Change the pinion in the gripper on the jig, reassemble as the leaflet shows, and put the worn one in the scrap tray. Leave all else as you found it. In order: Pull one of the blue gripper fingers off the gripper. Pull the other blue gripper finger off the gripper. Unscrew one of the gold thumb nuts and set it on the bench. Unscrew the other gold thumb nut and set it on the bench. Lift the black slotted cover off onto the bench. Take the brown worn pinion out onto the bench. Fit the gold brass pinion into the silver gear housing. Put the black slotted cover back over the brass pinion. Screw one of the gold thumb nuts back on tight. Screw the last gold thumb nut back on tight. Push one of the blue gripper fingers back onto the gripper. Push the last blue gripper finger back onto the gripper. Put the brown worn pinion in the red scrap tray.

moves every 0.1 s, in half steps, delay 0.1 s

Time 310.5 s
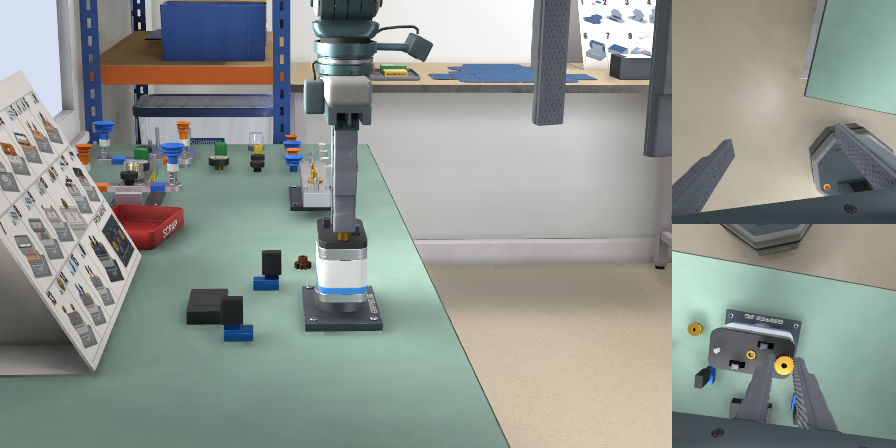C515 R504578548500600500497500400023e509501633 L551533448499600500460499592128e628500438

R503500505500644500500
R503500505500636500500
R503500505500596500500
R501500504500552500500
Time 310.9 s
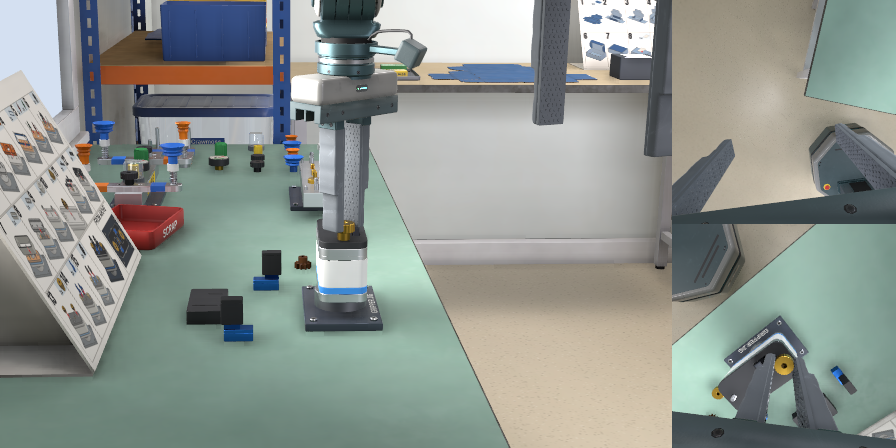C515 R504578548499600500420499441023e509500633 L551533448500600500460499592128e628500439

hold
hold
hold
R501500504500500500500
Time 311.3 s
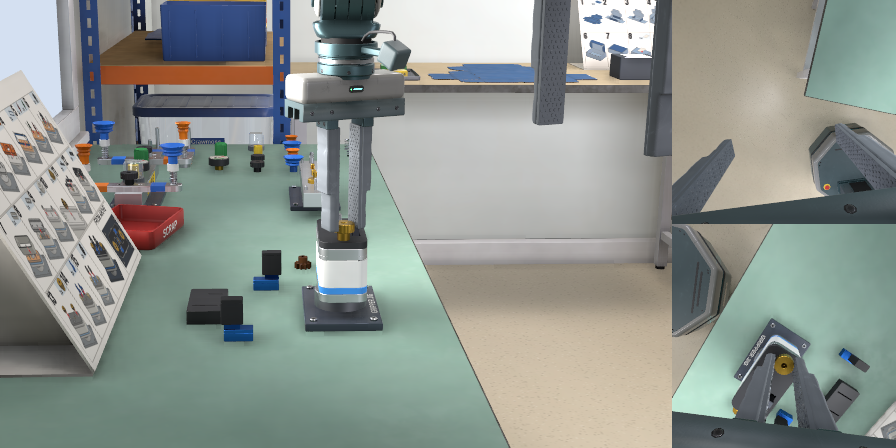C515 R504578548500600500412500453023e509500633 L551533448499600500460499592128e628500439

R501500504500500500515
R501500504500500500511
hold
hold
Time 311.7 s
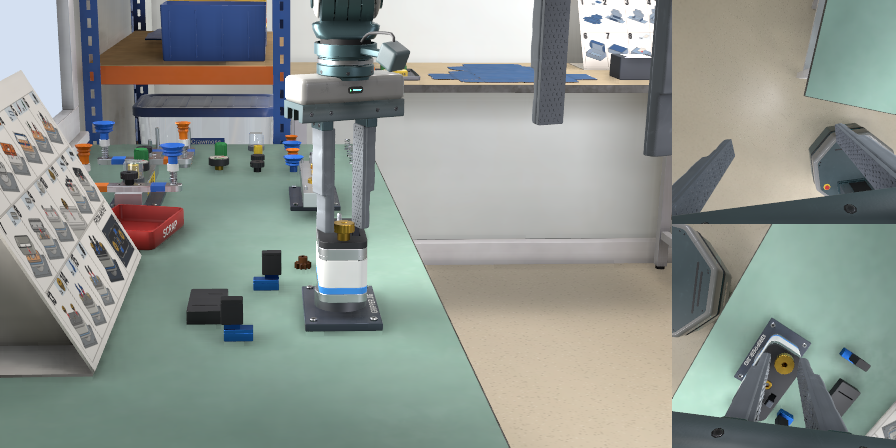C515 R504578549500600500412500453034e509500633 L551533448500600500460499592128e628500439

R504498502500474500500
R504498502500430500500
R502498503500390500500e501498494
R501498502500368500500
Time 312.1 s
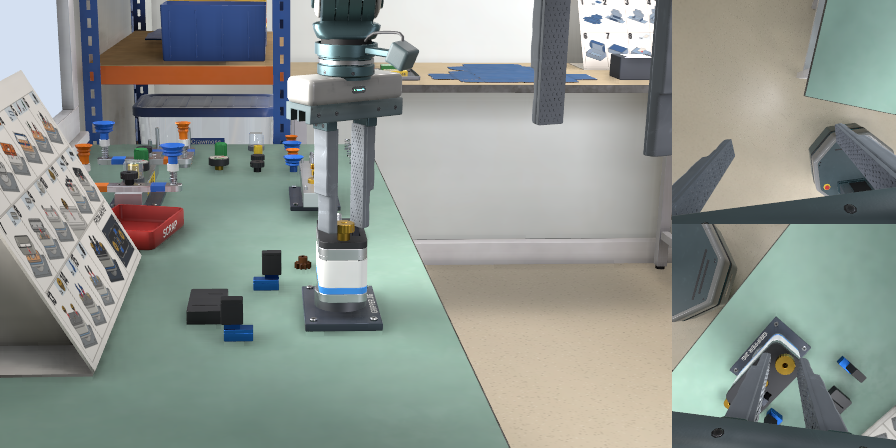C515 R504578548500600500431500428034e509500633 L551533448500600500460499592128e628500439

R501498502500362500500
R501496502500358500500
R501496502500358500500
R501498502500358500500
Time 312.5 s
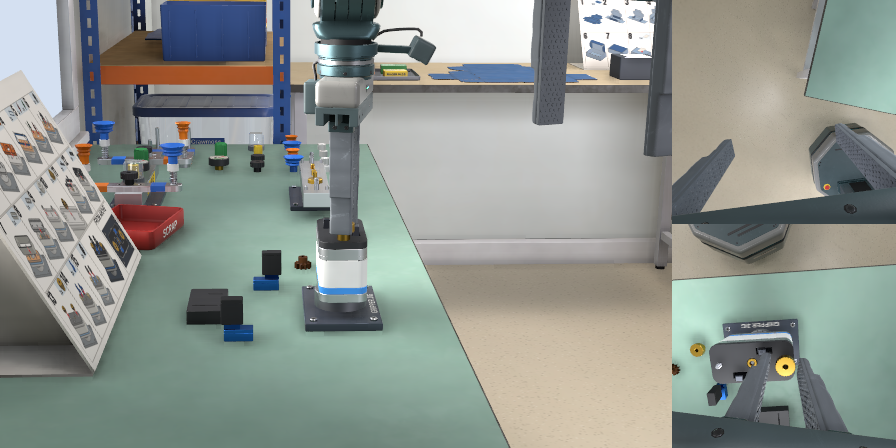C515 R504578548500600500495500400034e509500633 L551533448500600500460499592128e628501439

R501498502500358500500
R501500502500358500500
R501498502500358500500
R501498502500356500500
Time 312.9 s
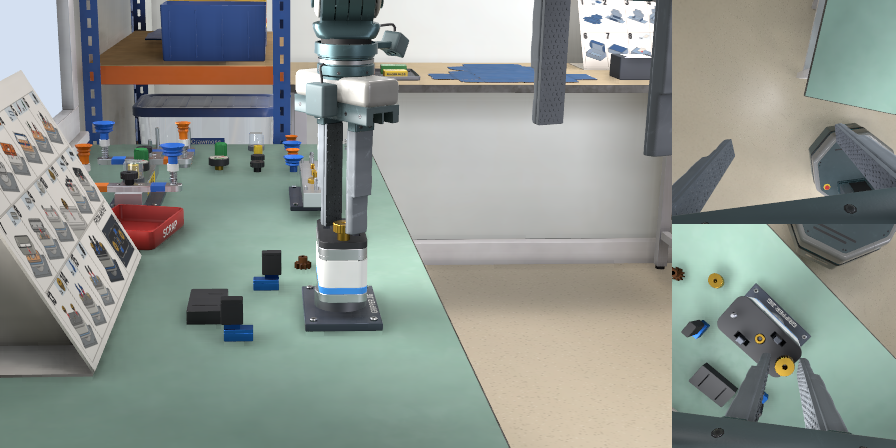C515 R504578548500600501577501436034e509501633 L551533448500600500460499592128e628501439

R501498502499356498500e500502497
R502498503499358498500
R501498504500358500500
R502498503500358500500
